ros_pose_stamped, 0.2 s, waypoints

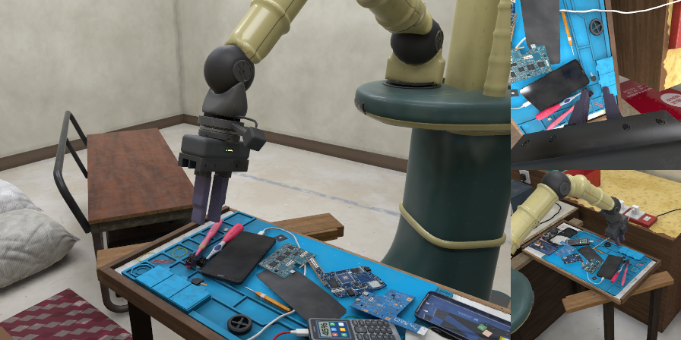R 573 430 118, 20 22 -96, 66 69 29, 25. Camera 554 1034 419, -9 -93 -35, -100 10 -1
pose: {position: {x: 0.5733, y: 0.4297, z: 0.1183}, orientation: {x: 0.367, y: 0.918, z: 0.139, w: 0.051}}
gripper: {position: 0.0250}

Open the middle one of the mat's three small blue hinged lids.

pose: {position: {x: 0.5935, y: 0.4417, z: 0.0919}, orientation: {x: 0.378, y: 0.912, z: 0.148, w: 0.051}}
